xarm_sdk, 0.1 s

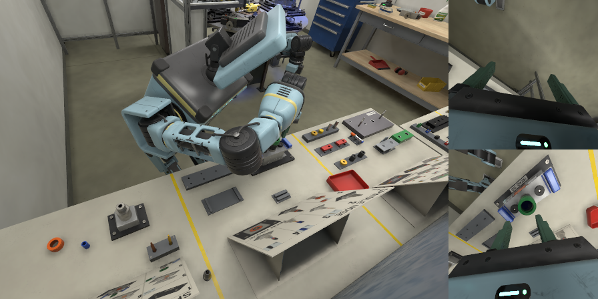R 404 35 178, 2 -4 -100, 81 58 -1, 50. L 299 455 161, 0 -1 -100, -1 100 -1, 110. Base. Camera 520 -613 734, -31 61 -73, 84 53 8
right.set_servo_cartesian([403.9, 35.3, 177.6, -179.6, 2.2, 125.5])
right.set_gripper_position(387)
left.set_servo_cartesian([299.3, 454.5, 161.2, -179.3, 0.3, -179.2])
left.set_gripper_position(850)
base.move(0.0, 0.0, 0.0)

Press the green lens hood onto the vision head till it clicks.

right.set_servo_cartesian([403.5, -8.6, 198.0, -179.6, 1.8, 125.6])
left.set_servo_cartesian([299.6, 453.7, 161.5, -179.4, 0.2, -179.2])
